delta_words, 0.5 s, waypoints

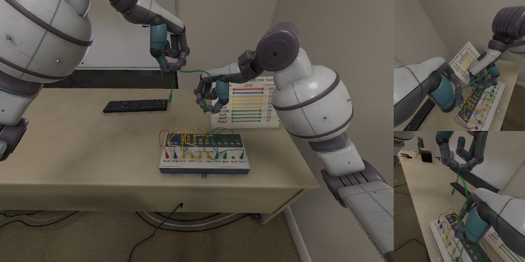R 26 291 393, -29 94 -18, -61 -4 79, 0, tips 23 43 133, 27 68 136, 9 56 78. L -61 172 423, 13 99 -10, -58 0 -82, 0, tips 24 -49 134, 28 -65 136, 9 -56 78. Base. Head 0 45. Camera 628, 0 71 71, 100 0 0

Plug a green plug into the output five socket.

R right 22 up 102 near 2 ccw 2 tipleft 1t502513494i502488494m500500500 L right 36 down 45 near 6 tipnear 5 tipright 8t501495497i501505497m500500500 B500500500
